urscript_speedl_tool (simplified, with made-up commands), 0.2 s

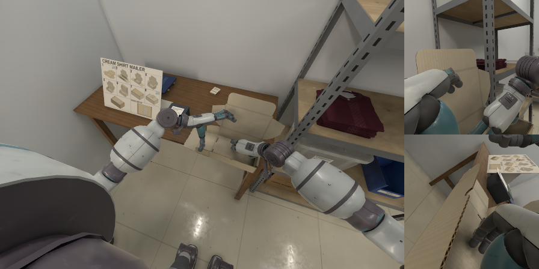R 220 733 434, 16 89 43, -89 -6 46, 70, tips 18 12 153, 29 102 155, 5 103 155. L 78 599 429, 60 76 -26, -74 40 -53, 119, tips 22 44 130, 30 -159 130, 6 -160 132. Base. Camera 757, 0 80 59, 100 0 0

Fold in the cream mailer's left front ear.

right: speedl(in_tool([0.007, 0.000, 0.010, 0.00, 0.00, 0.00]), a=5)
right: rq_move(105)
right: set_thumb([0.005, -0.001, -0.002])
right: set_index([0.000, 0.000, 0.000])
right: set_middle([0.000, 0.000, 0.000])
left: speedl(in_tool([-0.072, 0.071, -0.069, 0.30, 0.22, -0.62]), a=5)
left: rq_move(0)
left: set_thumb([0.000, 0.000, 0.000])
left: set_index([0.000, 0.000, 0.000])
left: set_middle([0.000, 0.000, 0.000])
set_base([0.000, 0.000, 0.00])
